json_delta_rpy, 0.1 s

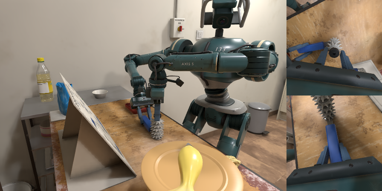R 440 -111 17, 26 59 -77, 92 -40 0, 34. L 494 11 105, 0 0 -100, 75 66 0, 40. Base. Camera 992 469 414, -64 -70 -32, -74 68 0

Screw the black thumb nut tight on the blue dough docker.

{"right": {"grip": 0.00}, "left": {"position": {"x": -0.3, "y": 0.1, "z": 0.2}, "rotation": {"roll": 0.0, "pitch": 0.1, "yaw": 11.0}}}
